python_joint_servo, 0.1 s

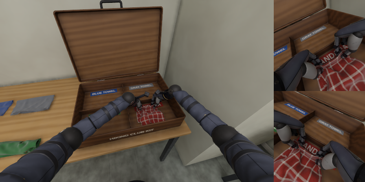R joints 45 23 -48 62 60 -58 8, 625 -122 36, -28 25 -93, 92 35 -18, 0, tips 16 39 125, 24 53 126, 6 54 126, -10 43 56, -22 42 51. L joints 44 10 -57 71 27 -62 62, 604 -25 36, -14 -33 -93, -98 -8 18, 0, tips 16 -40 123, 24 -55 125, 6 -55 125, -11 -43 56, -22 -42 51. Torso joints 773. Base. Head 0 45. Camera 133 0 687, 70 0 -71, 0 -100 0
right.servo_j([0.792, 0.394, -0.836, 1.083, 1.055, -1.021, 0.137])
right.gripper.move(0.000)
right.move_thumb(0.016, 0.039, 0.125)
right.move_index(0.024, 0.053, 0.126)
right.move_middle(0.006, 0.054, 0.126)
right.move_ring(-0.010, 0.043, 0.056)
right.move_little(-0.022, 0.042, 0.051)
left.servo_j([0.761, 0.167, -1.002, 1.231, 0.478, -1.077, 1.084])
left.gripper.move(0.000)
left.move_thumb(0.016, -0.040, 0.123)
left.move_index(0.024, -0.055, 0.125)
left.move_middle(0.006, -0.055, 0.125)
left.move_ring(-0.011, -0.043, 0.056)
left.move_little(-0.022, -0.042, 0.051)
torso.move(0.773)
base.move(0.000, 0.000, 0.000)
head.move(-0.001, 0.787)

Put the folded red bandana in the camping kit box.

right.servo_j([0.783, 0.397, -0.834, 1.088, 1.051, -1.006, 0.134])
right.move_thumb(0.016, 0.046, 0.122)
right.move_index(0.023, 0.048, 0.124)
right.move_middle(0.006, 0.050, 0.123)
right.move_ring(-0.010, 0.043, 0.057)
right.move_little(-0.021, 0.042, 0.051)
left.servo_j([0.757, 0.167, -1.005, 1.227, 0.475, -1.067, 1.079])
left.move_thumb(0.016, -0.045, 0.122)
left.move_index(0.023, -0.053, 0.124)
left.move_middle(0.006, -0.051, 0.123)
left.move_ring(-0.011, -0.043, 0.055)
left.move_little(-0.021, -0.041, 0.052)
